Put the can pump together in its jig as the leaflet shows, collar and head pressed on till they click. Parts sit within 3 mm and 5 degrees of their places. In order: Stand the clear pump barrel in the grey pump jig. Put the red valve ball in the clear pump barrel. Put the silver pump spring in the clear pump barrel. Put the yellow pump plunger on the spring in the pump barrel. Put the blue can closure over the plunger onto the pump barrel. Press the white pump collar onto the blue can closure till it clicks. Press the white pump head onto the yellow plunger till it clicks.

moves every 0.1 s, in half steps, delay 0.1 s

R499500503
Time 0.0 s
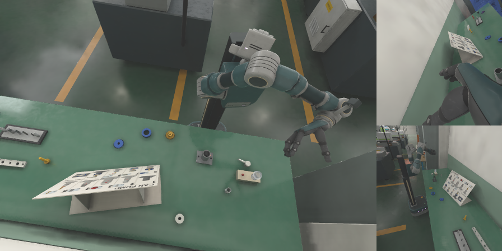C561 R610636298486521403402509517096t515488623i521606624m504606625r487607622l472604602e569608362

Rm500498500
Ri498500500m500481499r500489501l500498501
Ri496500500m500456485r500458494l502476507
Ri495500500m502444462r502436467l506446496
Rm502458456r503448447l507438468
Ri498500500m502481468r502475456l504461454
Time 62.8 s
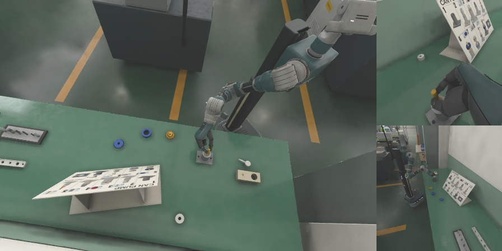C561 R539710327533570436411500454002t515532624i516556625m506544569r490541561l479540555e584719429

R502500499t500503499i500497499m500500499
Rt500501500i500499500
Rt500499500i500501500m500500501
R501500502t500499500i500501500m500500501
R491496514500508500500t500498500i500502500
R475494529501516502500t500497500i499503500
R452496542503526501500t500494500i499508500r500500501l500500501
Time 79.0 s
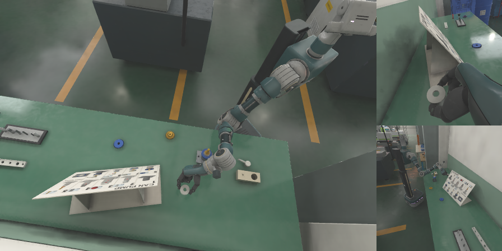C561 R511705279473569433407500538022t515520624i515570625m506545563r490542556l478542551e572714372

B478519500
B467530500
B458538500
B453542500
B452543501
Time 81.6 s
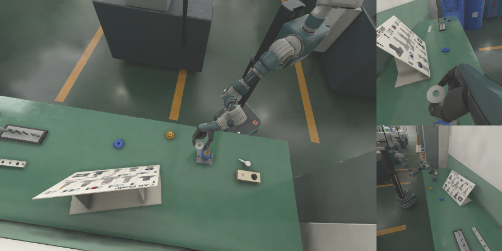C561 R532698331473569433407500538022t515520624i515570625m506545563r490542556l478542551e583717419

R539506517
R521506509
hold
hold
hold
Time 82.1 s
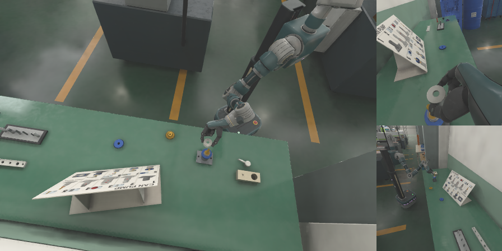C561 R537699333473569433407500537022t515520624i515570625m506545563r490542556l478542551e585719421

hold
R509502484t501512498i501489498r500501500
R515506466t502515497i502486497
R515512466t502516497
R509518479i502485497e502498493
R504526494e503504507
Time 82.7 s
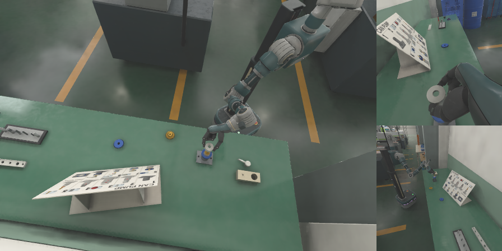C561 R540702327473569433407500538022t515521624i515570625m506545563r490543556l478542551e586718418

R503530501t501515497e505508513
R501528504i502485496
R501522502
R501526502
R501532504
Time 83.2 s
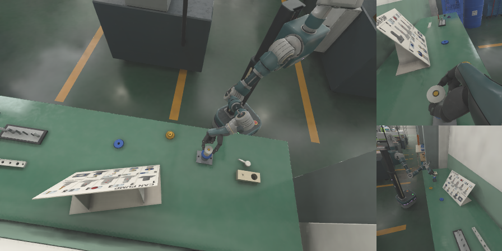C561 R540709327473569433407500537022t515521624i515570625m506545563r490543556l478542551e587720421

R501532504
R501524502
R501520502
R501520502e501502508
R501520504e498502507
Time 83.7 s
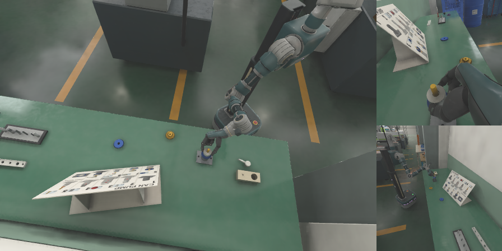C561 R540716327473569433407500537022t515521624i515570625m506545563r490543556l478542551e589722423

R501514502
R501510502
R501508502t499515497
hold
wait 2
R501502502t499510498i501490498
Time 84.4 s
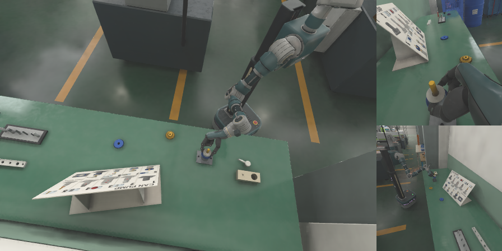C561 R540717327472568432407500537022t516521624i515570625m506545563r490543556l478542551e589722424

R501500502t500502500i500498500
Rt500499500i500501500
R504498505t500499500i500502500
R510490520502494499500t500499500i500502500
R520480540504486499500t500498500i500502500
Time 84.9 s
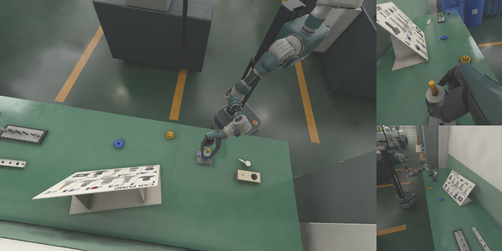C561 R540717328474569433407500536025t516518624i515572625m506545563r490543556l478542551e589723425

R539470562507474497500t500494500i500508500m500499503r500499502l500499501e489504560
R560470571509466496500t499489500i500513500m500499507r500500504l501498504e489504571
R582482556512462498500t499485500i500516500m500498508r500499505l500499503e495504564
R598500531512462498500t499483500i500517500m500499507r500499503l501498505e502506544
R605518500512462498500t500486500i500515500m500500505r500497504l500500503e503504525
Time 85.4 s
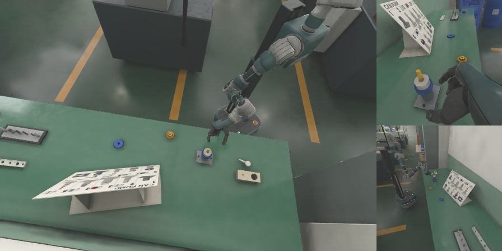C561 R557712341493575434401500510049t515503625i515590626m506543571r490542561l478540555e588724440

R605530479512460498500l500500503e503502507
R601540463513460499500r500499504l500500502e502500495
R599544457513460499500r500500502e499500487
R596546461511462502500r500500502e499498485
R590544467510464503500r500500501l501500501e499498487
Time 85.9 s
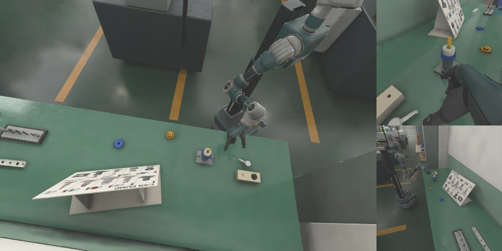C561 R582722333514581444403500477062t515494625i515600626m506544574r490540565l478540558e588725439

R576534479507470502500
R555526492506478500500
R530514499l500499501
hold
R503498501500498500500
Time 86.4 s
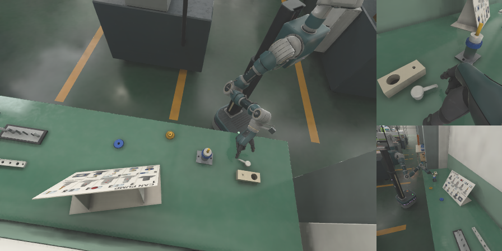C561 R594728330521584450407501462062t515494625i515600626m506544574r490540566l478539560e589725438

hold
hold
R508508477498500501500t500505500i500497500
R515516451t500511500i500491500
R520522441499500503500t500511500i500490500e512500453
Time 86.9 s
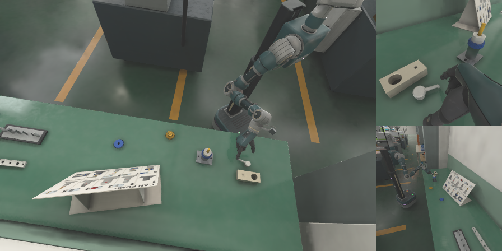C561 R596730324521584450408501461052t515502625i515593626m506544574r490540566l478539560e590725434

R516520453t500510499i500491499e508498460
R513516472t500510500i500490500
R508510486t500511500i500490500
Rt500511500i500488500
Rt500509500i500489500
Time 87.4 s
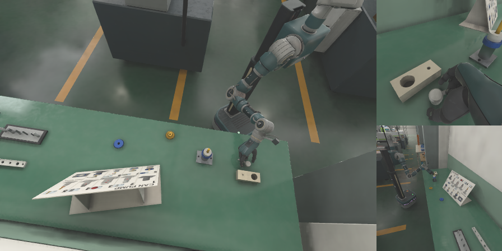C561 R598733318521584450408499461030t515516625i515579626m506544574r490540566l478539560e592725428

Rt500509500i500488500
Rt500508500i500489500
Rt500508500i500494500
Rt500500499
Rt500503499i501494499
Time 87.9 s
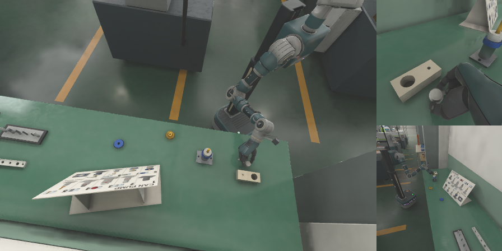C561 R598733318521584450408499461017t515524624i515568626m507544574r490540566l478539560e592725428

R499488503t500507498i501490497m500500497r500501498l501501498
R493472503499498498500t501511497i502487496r500500497
R478448504499494498500i501489497m500500497l501501497
R454432509500490500500t501513497m500500497r500500497
R433424511500486500500m500500497r500500497l500500498e444466500
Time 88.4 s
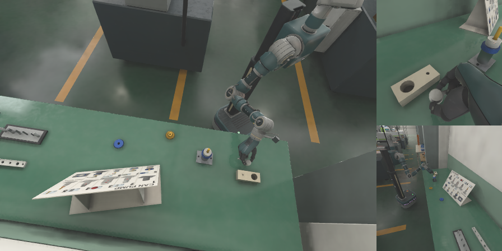C561 R592723319523584451410500457015t515524624i515566625m507544570r490540562l479540557e588723427

R419424512500484500500t501512498i502489497m500500497r500500497l500500498e439462504
R414428512500484500500e445462506
R413432512500484500500i502488497m500500497r500501497l500501498e453464505
R411436513500486500500e456464504
R407438515498486501500m500500497r500501497l500501498
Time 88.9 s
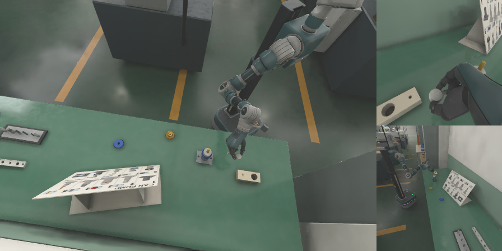C561 R573708322530584454416501446015t515525624i515566625m507544566r490541559l478541554e575713428

R404442513498486501500
R401448515500486500500m500501498r500501498l500501498
R401458515500486500500
R401470515501486502500
R413484512499488503500m500500499r499502499
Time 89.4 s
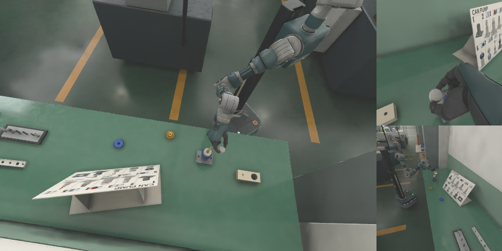C561 R548696325535584458423500436016t515525624i515566625m507545563r490542556l478542551e567705427

R433498511498490501500
R462506506
R484504504
R498500501501500502500
R503498501
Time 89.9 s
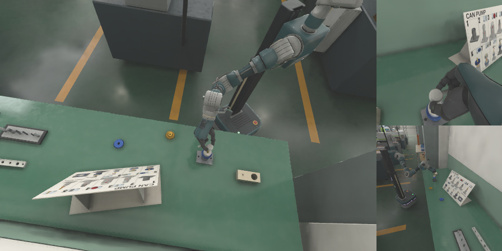C561 R539697326537584459427500432016t515525624i515566625m507545563r489543556l478542551e566703427

hold
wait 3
R504500499
hold
hold
hold
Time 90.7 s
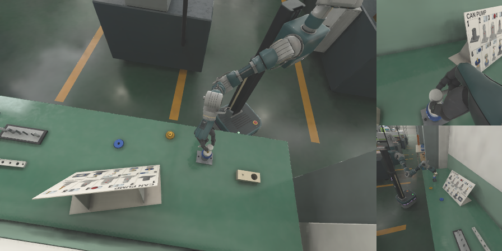C561 R539697326537584460427500432016t515525624i515566625m507545563r489543556l478542551e566703427

R501502504500502500500t502514497i502486496
R505508507500504500500t503519495i503481494
R505514507500504500500t503520495
R503514503t502521494i503480493
R500514500
R503514501
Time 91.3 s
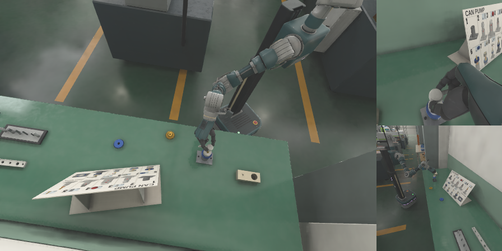C561 R539699327536584459425500434015t516525624i515565625m507545563r489543556l478542551e567705428

R503516501
R503520501
R503524501
R503524501
R503524501
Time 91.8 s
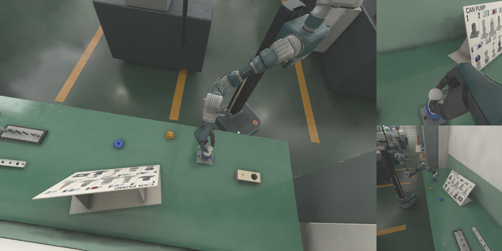C561 R539702327536583458425499434015t517525624i515565625m507545563r489543556l478542551e568706429

R502524499t499520495
hold
R503514501
R503508501
R503504501
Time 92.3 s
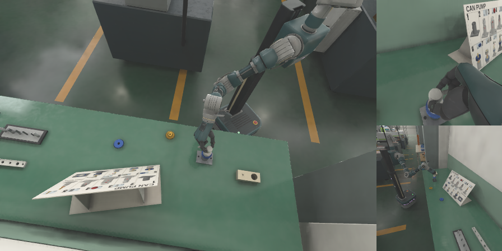C561 R539703327536583458425499434015t518525624i515565625m507545563r489543556l478542551e568707429

R504500500t497520494
R504498500
hold
hold
hold
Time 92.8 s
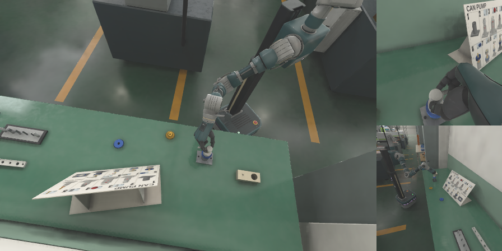C561 R539703326536584459425500434015t515525624i515565625m507545563r489543556l478542551e568706429

Rt500510498i501490498
Rt501500500i500499500
Rt500499500i500501500
Rt500498500i500501500
Rt500498500i500502500
Rt500497500i500502500
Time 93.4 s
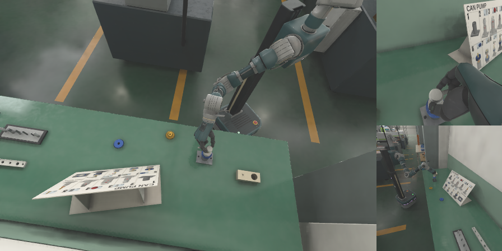C561 R539703327536584459425500434019t516522624i515567626m507545563r489543556l478542551e568706429

Rt500492500i500510500m500499504r500498504l501498502
Rt499488500i500514500m500498507r500499504l500499503
Rt499488500i500515500m500499509r500498507l501498505
Rl500499503
Rt500497500m499501505r500500504l500500502
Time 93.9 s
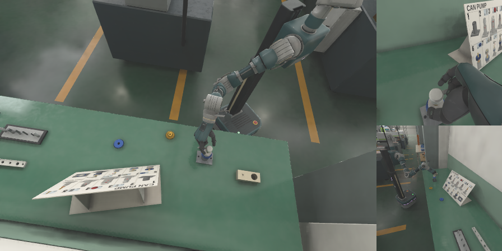C561 R539703327536584459425500434038t515510624i515583626m507543570r490541561l478540555e568706429

Rr500500502l500500502
Rr500500502
hold
R501488502r500500502l501500501e491490499
R501472502l501500501
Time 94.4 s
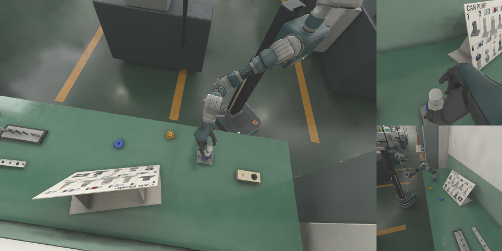C561 R539703327536584459425500434041t515508624i515585626m506544574r490541565l478540558e568706429

R500448504
R498428505l500499501
R497410508
R494404511
R489408517
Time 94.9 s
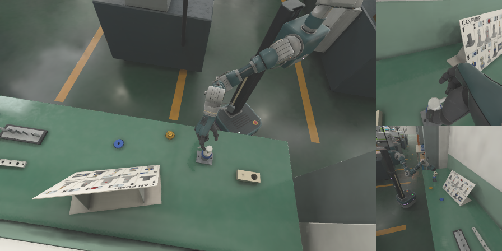C561 R538685328536584459425500434041t515508624i515585626m506544574r490541566l478539559e563698424

R481420522
R479446528
R477474528
R483494524
hold
